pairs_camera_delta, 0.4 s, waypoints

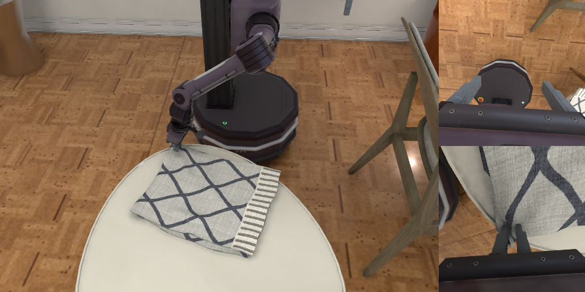R -161 2 1556, -15 59 80, -42 69 -59, 13. L 469 -530 1508, 3 70 72, -11 71 -69, 110. Camera 1489, -3 -70 -71

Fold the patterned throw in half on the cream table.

R: position x=+0 y=+1 z=+2 rotation rx=-9.3 ry=-3.8 rz=+4.7 grip=-6 | L: position x=+0 y=+0 z=+0 rotation rx=+0.0 ry=+0.1 rz=+0.0
